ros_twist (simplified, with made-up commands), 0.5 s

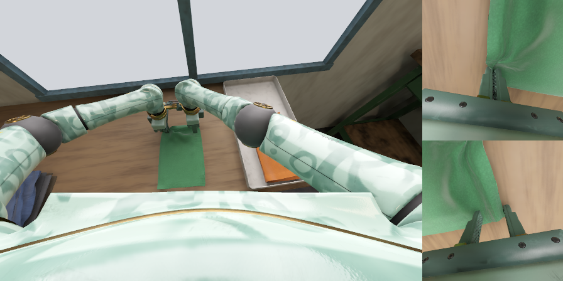R 479 74 794, -4 0 -100, 99 11 -4, 40. L 461 199 794, -1 0 -100, -100 -6 1, 3. Base. Head 0 64. Camera 110 0 1404, 44 0 -90, 0 -100 0

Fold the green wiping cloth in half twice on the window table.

right_twist: {linear: {x: -0.012, y: -0.001, z: 0.000}, angular: {x: 0.00, y: -0.02, z: 0.01}}
right_gripper: {position: 0.029}
left_twist: {linear: {x: 0.000, y: 0.000, z: 0.000}, angular: {x: 0.00, y: 0.00, z: 0.00}}
left_gripper: {position: 0.000}
cmd_vel: {linear: {x: 0.000, y: 0.000}, angular: {z: 0.000}}
head: {pan: 0.00, tilt: 0.00}
